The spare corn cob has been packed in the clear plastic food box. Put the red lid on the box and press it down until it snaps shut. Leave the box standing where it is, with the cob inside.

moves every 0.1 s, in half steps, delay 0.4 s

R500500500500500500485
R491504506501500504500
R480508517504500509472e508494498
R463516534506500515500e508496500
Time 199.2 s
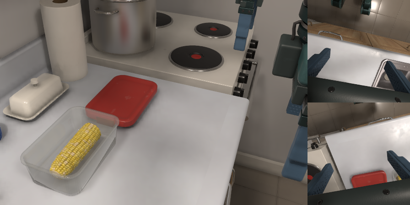C535 R547566404500600500464500407110e610545426 L543563322500600500465500406110e545543256

R445522546509500520476e502506508
R432530558510500524500e496516515
R425534564511500526479e492522516
R423536566511500526500e490526517
R422538568511500526480e488528517
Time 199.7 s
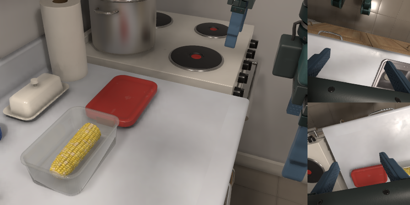C535 R539569410490599504464500407072e611545426 L543563322500600500465500406110e545543256

R422540568511500528500e488530519
R423542566511500528500e488532517
R425544564511500526500e487532515
R427548563511500526500
R428552561511500528500
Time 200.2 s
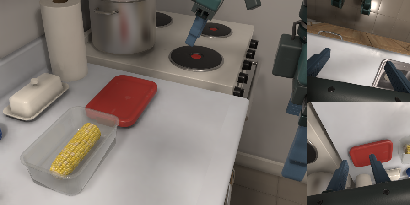C535 R519579427467594513464500407038e608552431 L543563322500600500465500406110e545543255

R432556560511500528500
R437562554511500528500
R442568549511500526500
R454568538511500526500
R467562526510500524500
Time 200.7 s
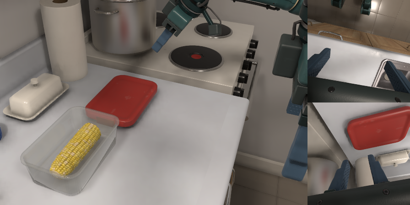C535 R501591442448583520464500407038e604559434 L543563322500600500465500406110e545543256

R481550513507498519500
R491536506503498512500e506512509
R499522502
R500508498500500502500
hold
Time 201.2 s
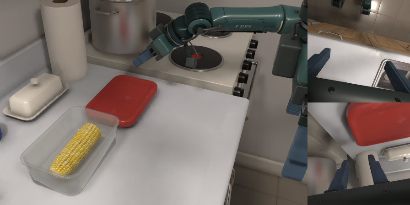C535 R489609453430566527464500407038e603572439 L543563322500600500465500406110e545543256

hold
R500502500
R499520496
R498538492
R499542494
R499532496
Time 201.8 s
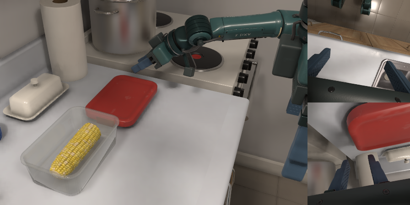C535 R488612453428564527465500406038e603572440 L543563322500600500465500406110e545543256

R500524500
R500520500
R500514500
hold
R500514502
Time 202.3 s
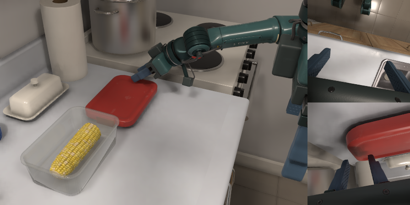C535 R488620452428564527465500406038e602575440 L543563322500600500465500406110e545543256

hold
R500512502
R500506502
R500500502
R500498502
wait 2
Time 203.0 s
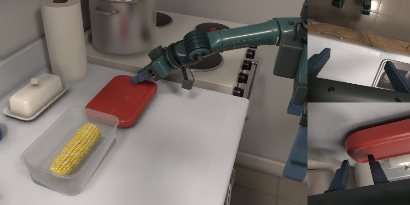C535 R488620451427563527465499406038e602575441 L543563322500600500465500406110e545543256

hold
R500500500500500500462
hold
hold
hold
hold
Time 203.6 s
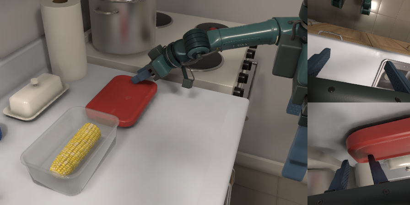C535 R488620452428564527465500406038e602575440 L543563322500600500465500406110e545543256

hold
hold
hold
R500492500
R500480500
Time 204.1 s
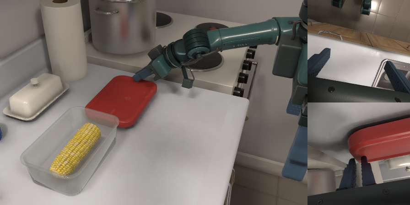C535 R488620452428564527465500406011e602575441 L543563322500600500465500406110e545543256

R500460500
R500442500
R498424492
R493414479
R481422455e480462470
R468450428e465464459
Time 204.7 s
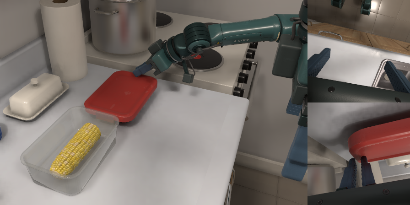C535 R488614452428564527465500406011e603574440 L543563322500600500465500406110e545543256

R461476409501502498500
R460492403
R457498401501500496500
R457500399501498496500
R459502399501498496500
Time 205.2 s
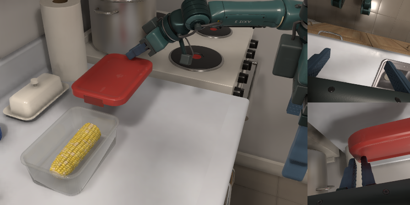C535 R482597437429565528464501407011e596564431 L543563322500600500465500406110e545543256

R459502401501500496500
R462502411501500496500
R466504422501500496500
R478506442
R484510461500500498500
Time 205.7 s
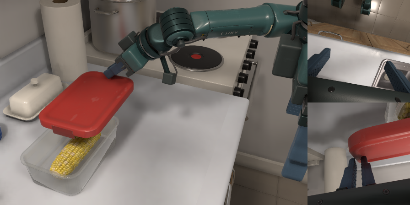C535 R471597411432567528465504407011e582563414 L543563322500600500465500406110e545543256

R491508480
hold
R500500498
hold
hold
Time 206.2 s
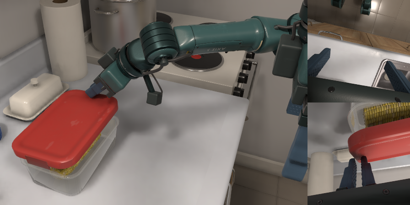C535 R465599396434569529465505407011e574565402 L543563322500600500465500406110e545543256

R500508502
R501514504502498500500
R501516504
R500516502500500500500
R500514500
R500510500
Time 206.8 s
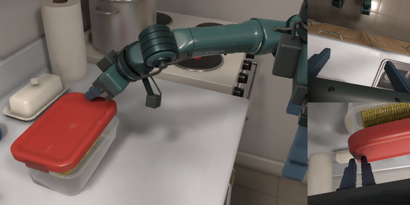C535 R465600396434569529465505407011e574565402 L543563322500600500465500406110e545543256

R502504501
R507500504
R509500504
R509500504
R507504502499500502500
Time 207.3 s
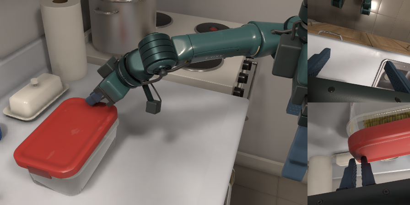C535 R466603397434569529465506406011e574566403 L543563322500600500465500406110e545543256

R505508503498500507500
R502512501498500509500
R502512501498500507500e509492510
R502512500498500507500
R502512500499500506500
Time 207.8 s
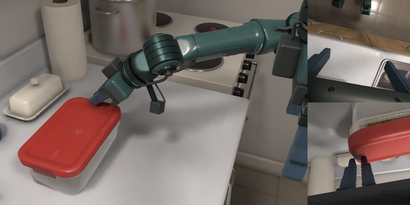C535 R467604397433568528465504406011e576565406 L543563322500600500465500406110e545543256

R502512500
R500508500
R500506500
hold
hold
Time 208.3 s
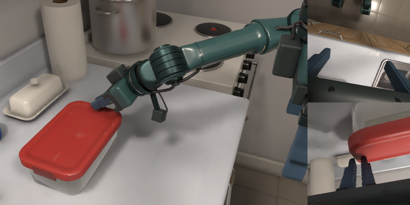C535 R468607398428564527465500406011e578564409 L543563322500600500465500406110e545543255

R500500500
R500498500500500500520
hold
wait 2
R500498500
R497490497
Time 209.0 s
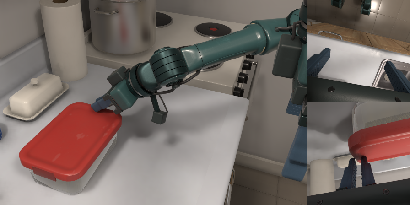C535 R468608398428564527465500406018e578565410 L543563322500600500465500406110e545543255

R495480489
R488482466
R478490442
R471500425
R471500425
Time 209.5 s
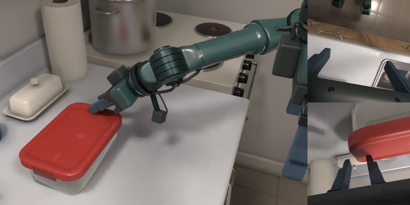C535 R468606397428564527465500406031e577564408 L543563322500600500465500406110e545543255

R475502432
R478506446
R486512468
R495518487
R499518496
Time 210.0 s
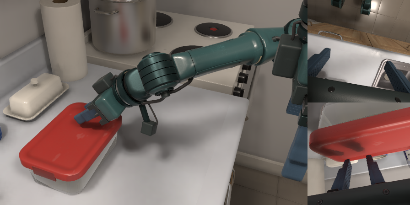C535 R462605381429564527465500406031e570567393 L543563322500600500465500406110e545543256

R500518498
R500516500
R500522500
R500526500
R500528500
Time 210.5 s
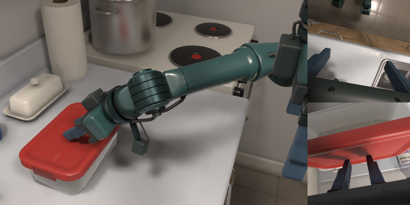C535 R459608374428564527465500406031e568570389 L543563322500600500465500406110e545543255

hold
hold
R498522500
R498516500
R500506500
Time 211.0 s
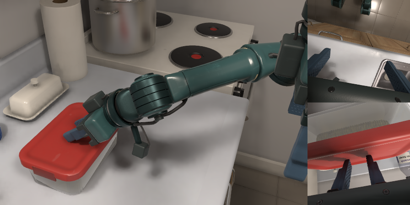C535 R459608374427562528465500406031e568570390 L543563322500600500465500406110e545543255

R500496500
R501486506
R506478515
R515480537
R523490560
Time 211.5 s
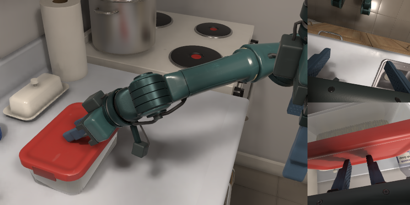C535 R459608374428563527465500406031e568570389 L543563322500600500465500406110e545543255

R529498575
R531500577
R527504568
R521510553
R511516530
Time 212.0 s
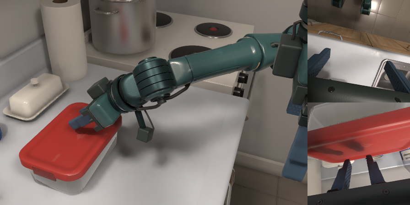C535 R463605384428564527465500406031e573566400 L543563322500600500465500406110e545543255

R503518512
R500514502
hold
hold
R500500500500500500469
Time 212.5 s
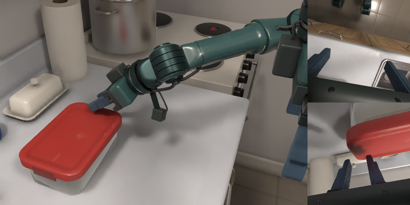C535 R468607398428564527465500406031e578565410 L543563322500600500465500406110e545543255

hold
hold
hold
hold
hold
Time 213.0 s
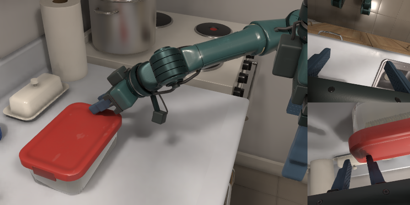C535 R468608398428564527465500406023e577565410 L543563322500600500465500406110e545543256

R500500500
R500496500
R500492500
R500490500
R500488500
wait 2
